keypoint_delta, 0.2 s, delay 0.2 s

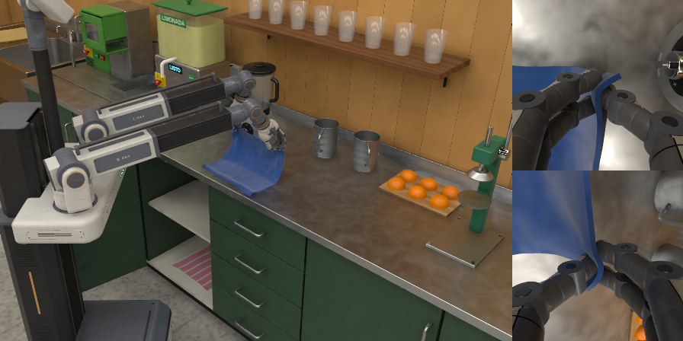R 107 1027 2038, 47 81 35, 57 -58 59, 0, tips 0 -7 146, 12 4 148, -12 4 147. L -84 1029 2232, -21 95 22, 70 -1 71, 0, tips 0 6 146, 12 -5 147, -12 -5 146. Camera 2073, 0 49 87, 100 -1 0

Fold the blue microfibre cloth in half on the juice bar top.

R500504501503497502502497502t500524486i500479489m500481490 L502502502500500500500501500t500476486i500519490m500518491
